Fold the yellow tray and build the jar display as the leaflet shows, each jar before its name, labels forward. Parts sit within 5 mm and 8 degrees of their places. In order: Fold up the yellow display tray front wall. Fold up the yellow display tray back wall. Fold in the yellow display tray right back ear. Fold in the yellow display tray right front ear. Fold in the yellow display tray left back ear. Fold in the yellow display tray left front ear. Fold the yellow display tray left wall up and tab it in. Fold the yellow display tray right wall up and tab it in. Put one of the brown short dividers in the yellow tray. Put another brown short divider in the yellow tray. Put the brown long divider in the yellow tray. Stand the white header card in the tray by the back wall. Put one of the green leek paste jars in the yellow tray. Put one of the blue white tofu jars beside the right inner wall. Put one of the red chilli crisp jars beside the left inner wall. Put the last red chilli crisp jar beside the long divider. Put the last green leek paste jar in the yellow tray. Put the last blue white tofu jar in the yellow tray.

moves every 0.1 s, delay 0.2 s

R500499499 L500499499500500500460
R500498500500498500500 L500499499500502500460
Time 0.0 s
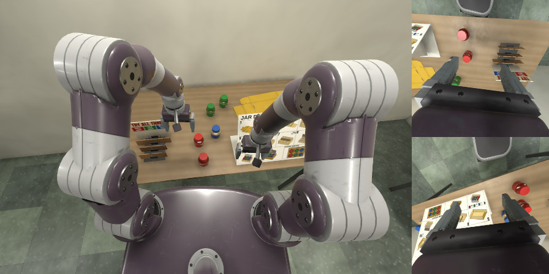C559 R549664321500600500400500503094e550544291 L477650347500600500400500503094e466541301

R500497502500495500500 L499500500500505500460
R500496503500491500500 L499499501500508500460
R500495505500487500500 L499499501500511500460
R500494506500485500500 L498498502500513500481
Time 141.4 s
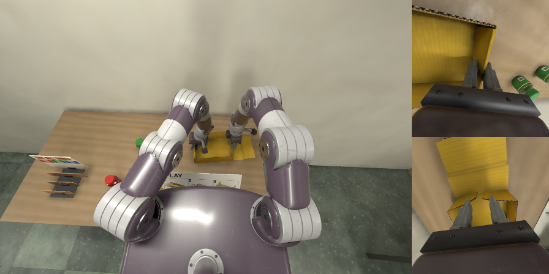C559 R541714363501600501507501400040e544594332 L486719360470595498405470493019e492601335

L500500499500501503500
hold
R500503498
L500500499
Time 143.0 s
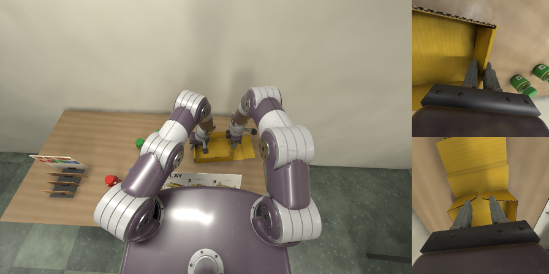C559 R541714363501600501507501400040e544594332 L486719360467594498406467493018e493602334

L497502499499501507500
L497502499499501507500
L497502499500501507504
L496502499500500507500
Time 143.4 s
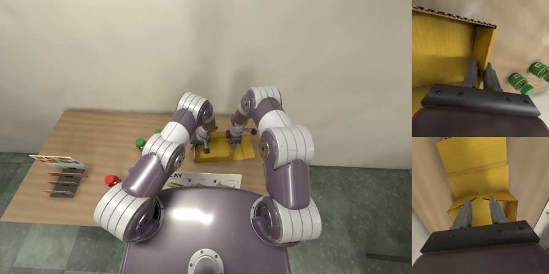C559 R541714364500600501507501400040e544594332 L486719360461592497408461493020e494604334

L496502499500500505504
hold
hold
L499501499500501497515
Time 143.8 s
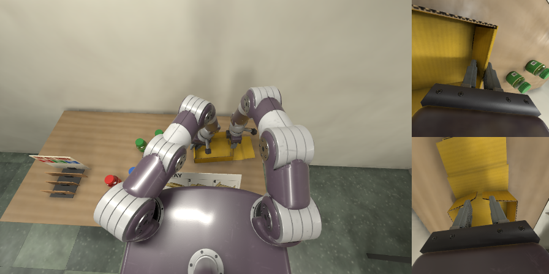C559 R541714364500600501507501400040e543594332 L485719360457590497410457493020e495605333

L502499500500501492508
L503497501501500494500
hold
L500498500500500500497
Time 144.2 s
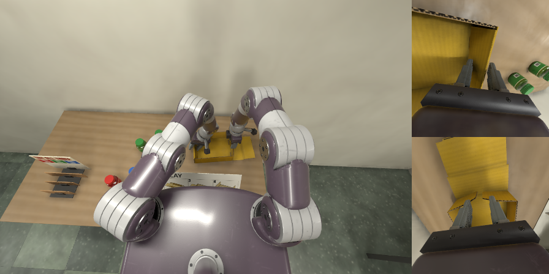C560 R541714363500600501507501400041e544594332 L486719359464593497407464494029e494602334

hold
hold
hold
L500500499501500496496
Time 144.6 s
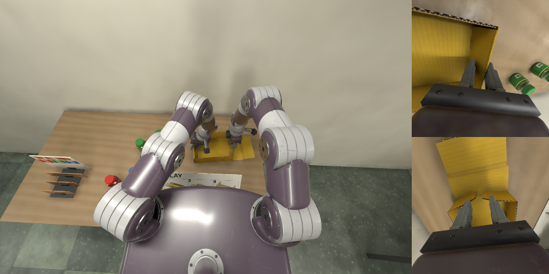C560 R541714363500600501507501400040e544594332 L486718360464593497407464494026e494602334

L501501499501500490500
L502501499501500485500
L502501499501500484500
L502501499501500484500
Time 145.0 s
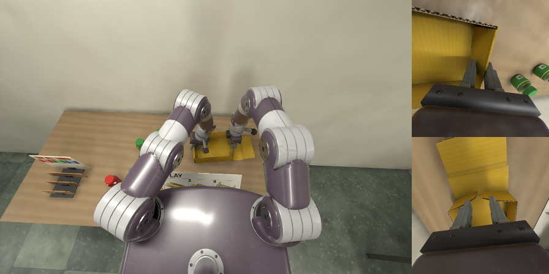C559 R541714363501600501507501400040e544594332 L487719360473596498404473493023e490598336

L501501498500500483500
L500501499501501486500
L499501499501501491500
hold
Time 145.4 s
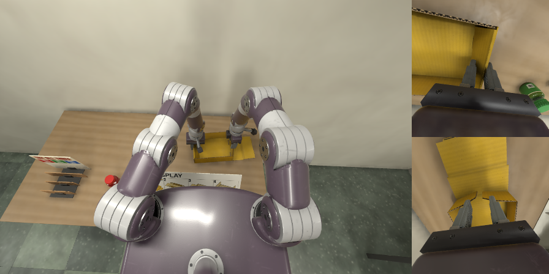C559 R541714363501600501507501400040e544594332 L488719360497600499400497493022e482595338

L500500499500500498500
hold
hold
hold
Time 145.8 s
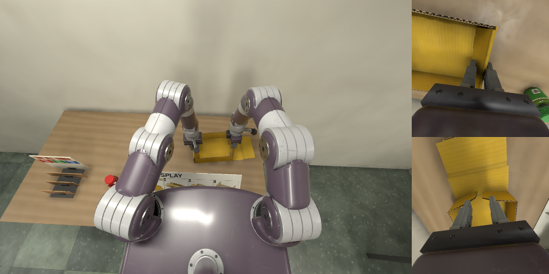C560 R541714363500600501507501400040e544594332 L488719360504600500400504494022e480595339

L499500499500500500495
hold
L499500500500500500495
hold
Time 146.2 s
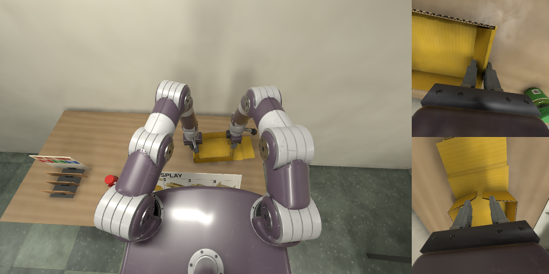C560 R541714363500600501507501400040e544594332 L488719359504600500400504494018e479595339

L500499500500500501496
hold
L500500499500500500500
L500500499500500500497
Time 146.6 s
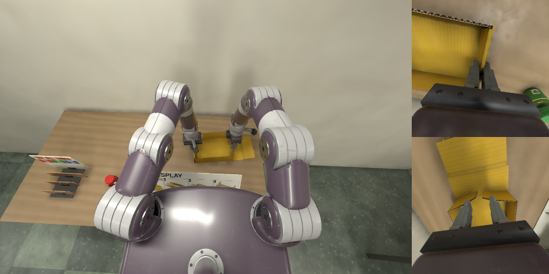C559 R541714363501600501507501400041e544594332 L488719360503600500400503493012e480595339

L500500499500500500497
L500500499500500500497
L500500499500500501497
L500500499500500501497
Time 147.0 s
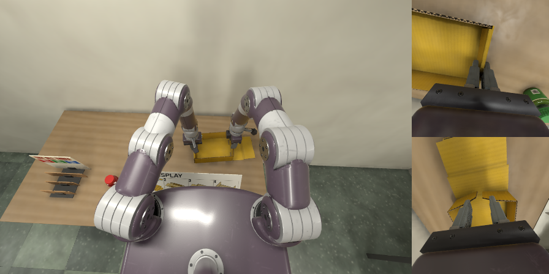C560 R541714363501600501507501400041e544594332 L488719360504600500400504493012e479595339

L500500499500500500497
L500500499500500500497
L500499499500500501497
L500499499500500501497
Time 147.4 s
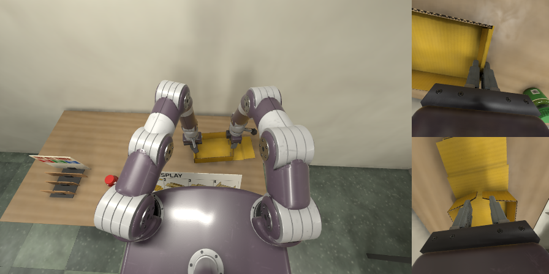C560 R541714363501600501507501400041e544594332 L488719360504600500400504493011e479595339

L500500499500500500497
hold
hold
hold
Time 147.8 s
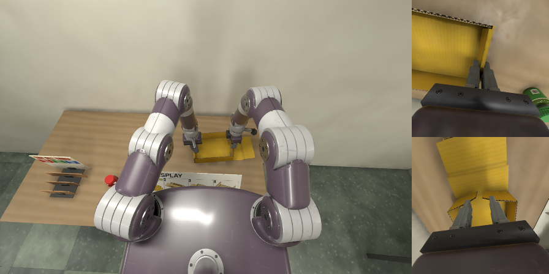C560 R541714363501600501507501400041e544594332 L488719360504600500400504493011e479595339

hold
L500500499500501501500
L500500499499501503500
L500501499499500506500
L500502498499500508500
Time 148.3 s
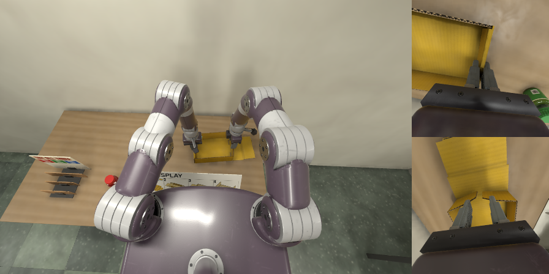C560 R541714363501600501507501400041e544594332 L487719360503600500400503493011e480595339

L500502499499501509500
L500502499499501510500
L500503500499500511500
L500504500499500511500
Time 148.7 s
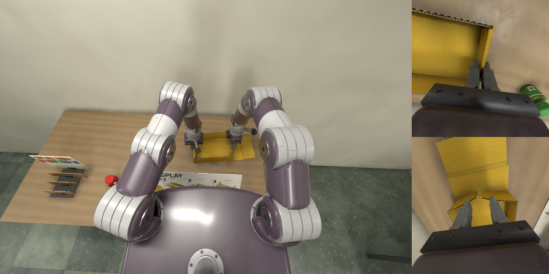C559 R542714363501600501507501400041e544594332 L487719360493600499400493493012e484596338

L500504500499501511500
L500505500499501511505
L500505500499500511500
L500506500499500511505
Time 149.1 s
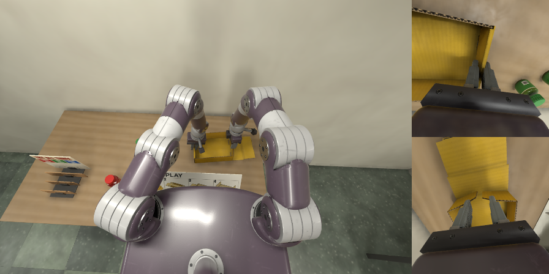C559 R542714364501600501507501400041e544594333 L486719360479598499402479493014e489599336

L500506500499501511500
L500507500500501507505
L501507500500501504500
hold
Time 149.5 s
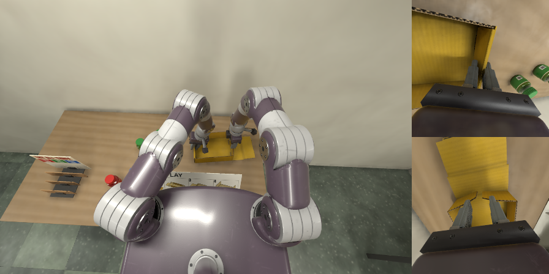C559 R542714364501600501507501400041e544594333 L486719360466594498406466493017e493602335

hold
L502504499500500498515
L503501498500500493506
L502496495501501490495
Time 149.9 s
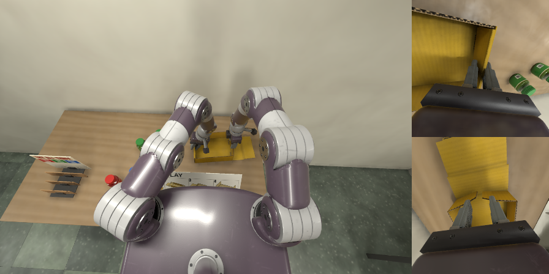C559 R542714364501600501507501400040e544594333 L487719360466594498406466494030e493602335

L503497492502501487500
L502498488501500487495
L501499486500500487500
L501500484500500488500
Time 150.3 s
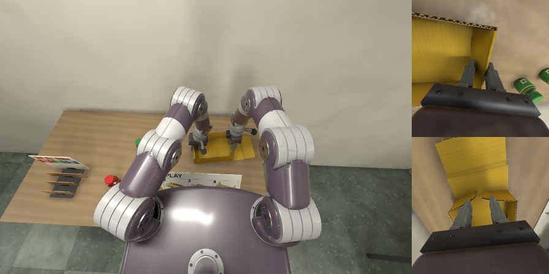C560 R541714363500600501507501400041e544594332 L488719357482598499402482494024e488596336

L500500484500500490500
L500500484500500493500
L500500486
L501500491500500499500
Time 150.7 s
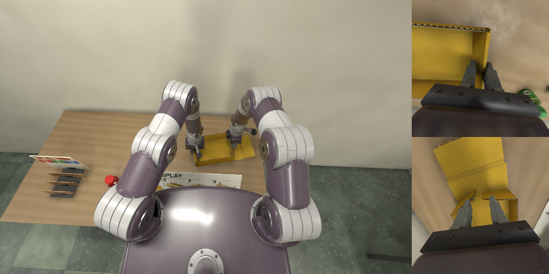C560 R541714363500600501507501400041e544594332 L488719351498600500400498493023e484593337

L501500495
hold
hold
hold
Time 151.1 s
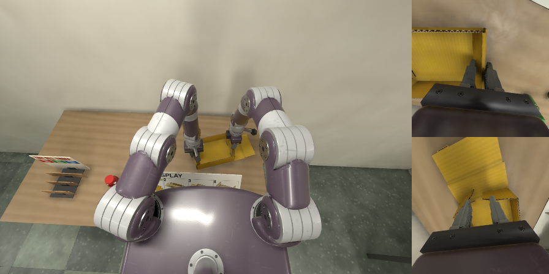C560 R541714363500600500507500400041e544594332 L488719348500600500400500493023e484592336

L500499499500500500497
L499499499
L499500499500500500497
hold
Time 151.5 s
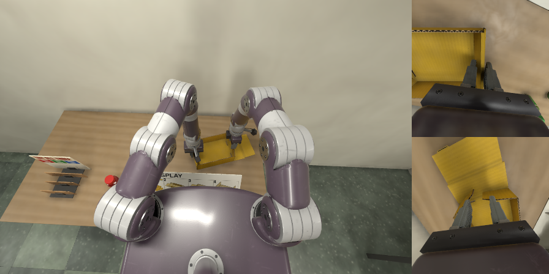C560 R541714363500600500507500400041e544594332 L488719348500600500400500493020e484592336

L500499500500501500497
hold
hold
L500500499
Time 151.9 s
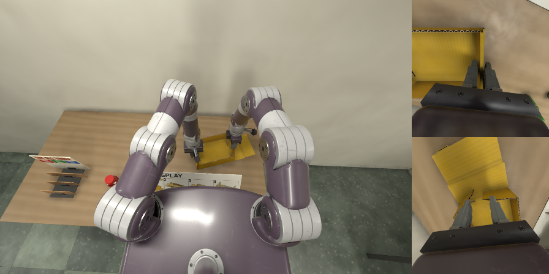C560 R541714363500600500507500400041e544594332 L488719348500600500400500493017e484592336

hold
hold
L500500499500500500496
hold
hold
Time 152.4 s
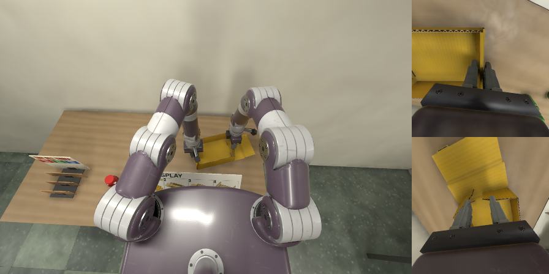C560 R541714363500600500507500400041e544594332 L488719348500600500400500493017e484592336

hold
L500499499500501500496
hold
L500500499
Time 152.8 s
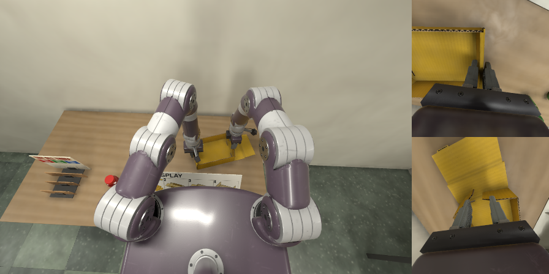C560 R541714363501600500507500400041e544594332 L488719348500600500400500492016e484592336

hold
hold
R500498499
R500493499
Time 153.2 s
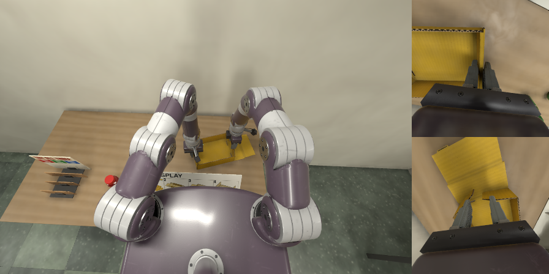C560 R541714363501600500507500400041e544594332 L488719348500600500400500492015e484592337

R500484501
R501479501 L500500498500501500497
R501484500
R500494499 L499499499500500500497
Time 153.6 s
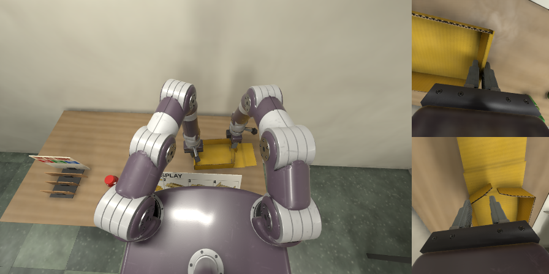C560 R541710363500600501507501400041e544589331 L488719348500600500400500493012e484592336

hold
L499500499
hold
hold
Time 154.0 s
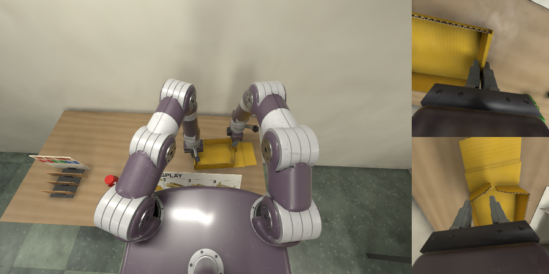C560 R542707363500600500507500400041e544588330 L488719348500600500400500494011e484592336

hold
R492499505499501502540
R483499511497503505540
R473499515496505507540
R466498518495505509513
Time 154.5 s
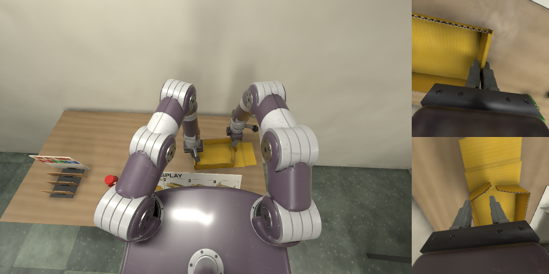C560 R539707365498600499506499400068e543590331 L488719348500600500400500493011e484592336

R462498517495505510500
R460499515495506510500
R461500512495507510500
R461501510495506510500
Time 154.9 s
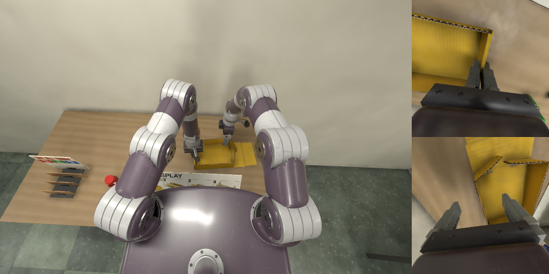C560 R525707372486599492499492400094e539597334 L488719348500600500400500494011e484592336

R463500508495506510500
R464499506495506510500
R464500503497504507500
R463503499
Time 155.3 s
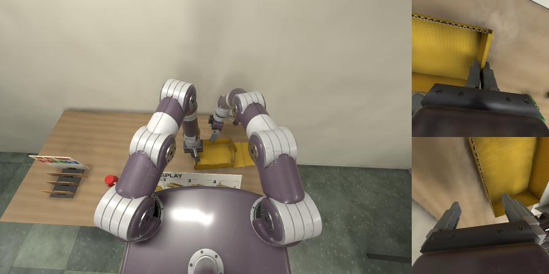C560 R509707377472595486491483402094e535606335 L488719348500600500400500494011e484592336

R465506496500501502500
R470508494
R479509495
R487509497
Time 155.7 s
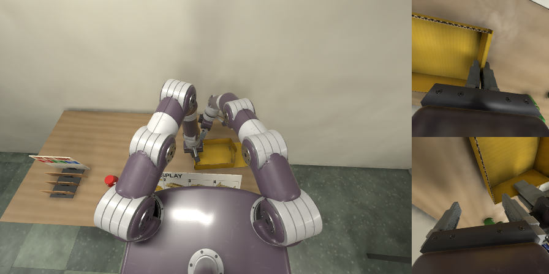C560 R494710377467593485489480403094e528612334 L488719348500600500400500493011e484592336

R494505498
hold
hold
hold
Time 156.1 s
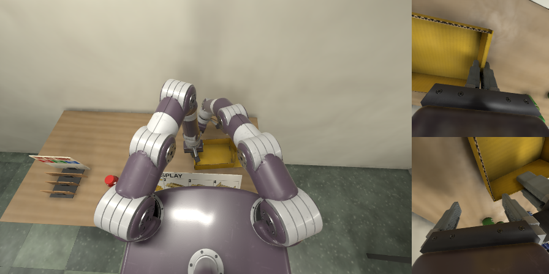C560 R489713376466593485489480403094e526616333 L488719348500600500400500493011e484592336

hold
R501499499
hold
R501499499
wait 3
R500500499
R499502499
R500503498
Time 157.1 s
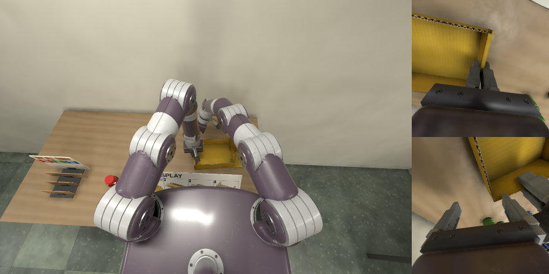C560 R489713376466593485489480403094e526616333 L488719348500600500400500493011e484592336

R500502498
R500503499
R500504499
R499505499
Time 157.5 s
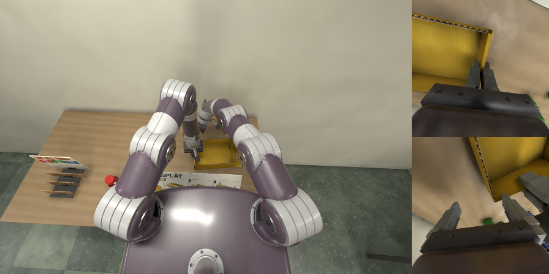C560 R489714376466593485489480403094e526617333 L488719348500600500400500493011e484592336

R499507499501500499500
R500508499
R500509499
R500499499500500500500 L500500500
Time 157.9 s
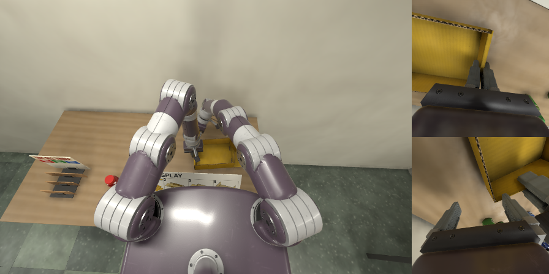C559 R489714377466593483490479403094e526619334 L488719348500600500400500493011e484593337

R500499499501500499500
hold
hold
hold
